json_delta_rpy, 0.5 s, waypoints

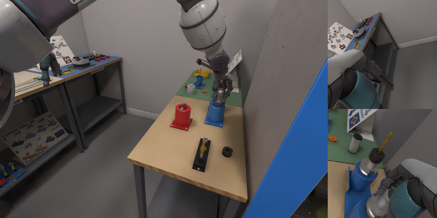R 495 -939 157, -1 1 -100, 42 -91 -1, 54, tips 21 21 153, 34 95 155, 8 95 154. L 590 -118 272, 0 0 -100, -100 0 0, 119, tips 21 13 152, 30 -130 154, 6 -130 154. Base. Camera -214 -481 538, 84 -18 -51, -20 -98 2

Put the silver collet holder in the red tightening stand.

{"right": {"position": {"x": 0.9, "y": 12.6, "z": 89.1}, "rotation": {"roll": -0.1, "pitch": -0.2, "yaw": 5.9}, "grip": 0.33, "thumb": {"thumb_x": 3.1, "thumb_y": 37.9, "thumb_z": -10.1}, "index": {"index_x": -1.9, "index_y": -20.0, "index_z": -4.0}, "middle": {"middle_x": -0.4, "middle_y": -19.6, "middle_z": -6.0}}, "left": {"position": {"x": -0.5, "y": 1.0, "z": 0.4}, "rotation": {"roll": -0.1, "pitch": 0.0, "yaw": 0.0}}, "base": {"forward": 0.0, "left": -0.1, "turn_left": 0.0}}
